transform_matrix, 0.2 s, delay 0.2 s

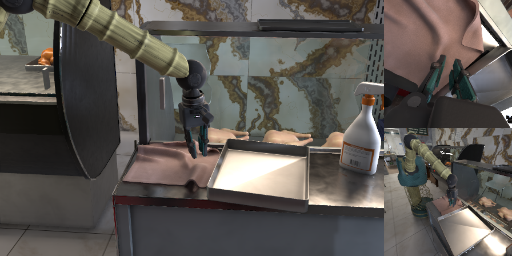R 754 -702 939, 9 -1 -100, 91 -40 9, 20. Camera -2 -1589 1493, 59 71 -39, 77 -64 0
matrix: 0.403 0.910 0.094 0.754 0.915 -0.404 -0.009 -0.702 0.030 0.090 -0.996 0.939; gripper: 0.020

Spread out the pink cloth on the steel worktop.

matrix: -0.102 0.969 0.224 0.765 0.995 0.096 0.036 -0.671 0.014 0.227 -0.974 0.920; gripper: 0.013
